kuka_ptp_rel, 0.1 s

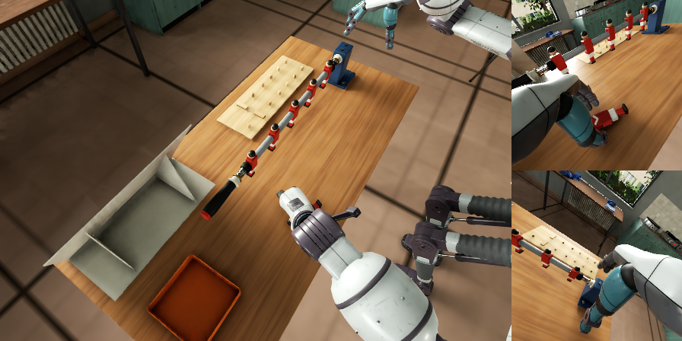R joints 113 33 -48 120 57 -115 63, 689 -75 1064, 0 0 -100, 100 0 0, 119, tips 21 -14 152, 30 130 154, 6 130 155. L joints 6 76 33 113 100 -62 -7, 587 486 837, -10 -24 -97, -92 39 0, 64, tips 22 -16 153, 30 -101 155, 6 -99 155. Torso joints 288. Camera 502 851 1619, 30 -45 -84, -82 -57 1

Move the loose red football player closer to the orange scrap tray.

L: PTP_REL {A1 -0.08, A2 -0.10, A3 -0.25, A4 0.03, A5 -0.15, A6 0.27, A7 -0.09}
L: GRIP(55.4)
L: SET_thumb({thumb_x 0.0, thumb_y -1.0, thumb_z 0.0})
L: SET_index({index_x 0.0, index_y 1.7, index_z 0.0})
L: SET_middle({middle_x 0.0, middle_y 1.5, middle_z 0.0})
